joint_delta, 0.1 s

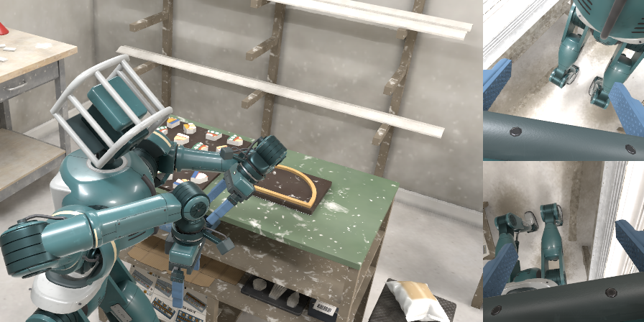R joints -9 128 38 118 -45 91 -135, 321 -265 1137, 0 0 -100, 0 -100 0, 110. L joints 87 13 -51 92 -49 108 -68, 306 -12 1157, -60 -34 -73, -31 94 -18, 110. Torso joints 354. Base. Camera 560 -1143 1965, -14 86 -50, 97 21 8

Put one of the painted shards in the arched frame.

R500499499503498497501500 L430480589513591503637500 T502
